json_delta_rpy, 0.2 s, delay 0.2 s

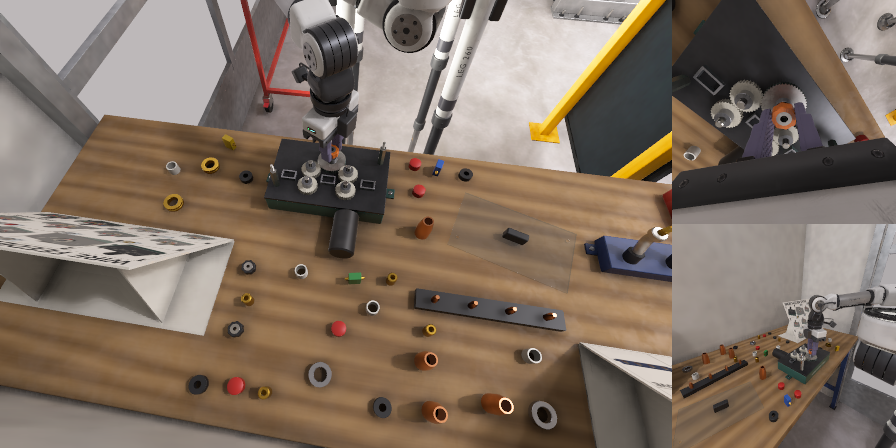R 489 -129 91, 0 0 -100, -89 45 0, 26. Base. Camera 911 -53 609, -44 -7 -90, -16 99 0

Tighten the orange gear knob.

{"arm": {"grip": 0.35}}
